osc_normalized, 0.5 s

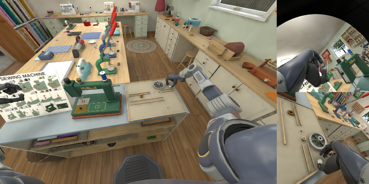R 618 -406 39, 0 0 -100, 77 64 0, 27, tips 14 26 125, 24 68 126, 6 68 125, -10 40 66, -21 39 59. L 515 484 273, 46 -79 -41, -23 34 -91, 12, tips 17 -28 106, 17 -66 108, 6 -43 74, -10 -40 66, -21 -39 59. Base. Head -11 50. Camera 110 -15 624, 63 -13 -77, -20 -98 0

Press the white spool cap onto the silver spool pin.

[0.006, -0.032, -0.046, 0.000, 0.000, 0.000, 0.43, 0.000, 0.000, 0.000, 0.000, 0.000, 0.000, 0.000, 0.000, 0.000, 0.000, 0.000, 0.000, 0.000, 0.000, 0.000, 0.000, 0.000, 0.000, 0.000, 0.000, 0.000, 0.75, 0.000, 0.000, 0.000, 0.000, 0.000, 0.000, 0.000, 0.000, 0.000, 0.000, 0.000, 0.000, 0.000, 0.000, 0.000, 0.000, 0.000, 0.000, 0.000, 0.000]
